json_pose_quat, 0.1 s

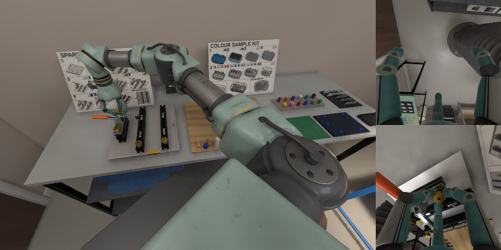R 639 -141 105, -1 0 -100, -4 -100 0, 19, tips 0 -17 146, 15 9 146, -16 9 146. L 307 334 323, 0 0 -100, 0 -100 0, 142, tips 0 82 147, 71 -41 147, -71 -41 147. Base. Head -43 49. Camera 83 -51 552, 48 -45 -75, -68 -74 0
{"right": {"position": [0.639, -0.141, 0.105], "rotation": [0.001, -1.000, 0.022, 0.003], "gripper": 0.019, "thumb": [0.000, -0.017, 0.146], "index": [0.015, 0.009, 0.146], "middle": [-0.016, 0.009, 0.146]}, "left": {"position": [0.307, 0.334, 0.323], "rotation": [0.001, 1.000, 0.001, 0.000], "gripper": 0.142, "thumb": [0.000, 0.082, 0.147], "index": [0.071, -0.041, 0.147], "middle": [-0.071, -0.041, 0.147]}, "base": [0.000, 0.000, 0.000], "head": [-0.744, 0.851]}

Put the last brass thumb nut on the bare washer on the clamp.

{"right": {"position": [0.640, -0.141, 0.103], "rotation": [0.001, -1.000, 0.022, 0.002], "gripper": 0.004, "thumb": [0.000, -0.011, 0.144], "index": [0.008, 0.005, 0.143], "middle": [-0.009, 0.006, 0.143]}}
